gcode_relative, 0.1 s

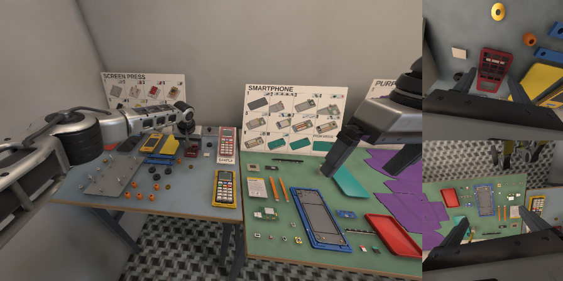R 289 -277 250, 0 0 -100, 0 100 0, 110. L 631 71 29, 28 -4 -96, 14 99 0, 70. Base. Camera 127 -3 441, 80 -3 -60, -3 -100 0

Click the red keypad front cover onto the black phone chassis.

T2 G91 G1 X-0.3 Y-0.5 Z-1.3
